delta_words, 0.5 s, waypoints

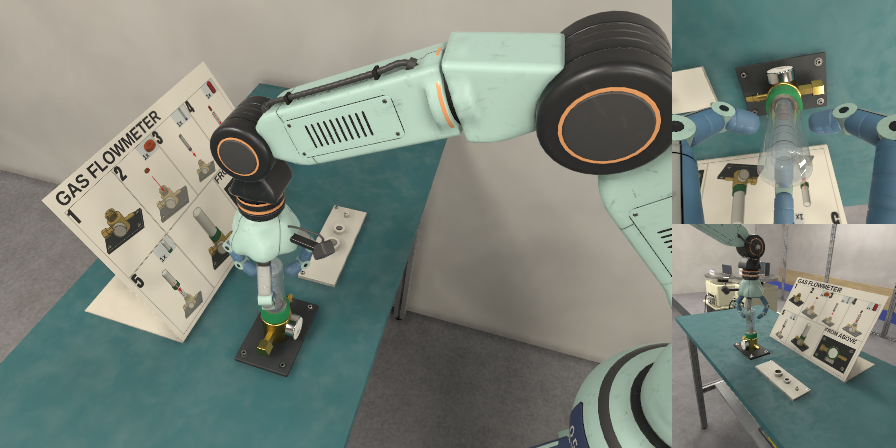R -94 574 472, 0 100 0, -85 0 -52, 47, tips 0 -32 133, 27 16 133, -27 16 133. Camera 704, 0 69 72, 100 0 0

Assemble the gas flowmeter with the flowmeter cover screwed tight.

R right 0 ccw 24 open 1t500500500i500500500m500501500
